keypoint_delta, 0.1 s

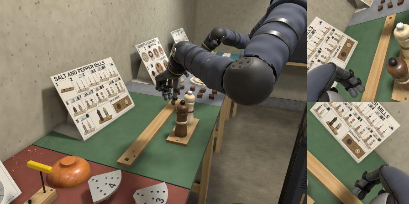R 196 354 1177, 0 100 0, -98 0 20, 30, tips 15 25 124, 23 70 125, 7 69 125, -10 40 66, -21 39 60. L 70 354 861, 0 100 0, 39 0 -92, 31, tips 15 -24 125, 24 -69 125, 6 -70 125, -10 -41 66, -22 -39 60. Base. Camera 579, 1 39 92, 100 -2 0

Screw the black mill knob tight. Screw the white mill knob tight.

R499501497501500501500500498t500500500i500500500m500500500r500500500l500500499 L500500500498500504502500496t500500500i500500500m500500500r500500500l500500500 B500500500
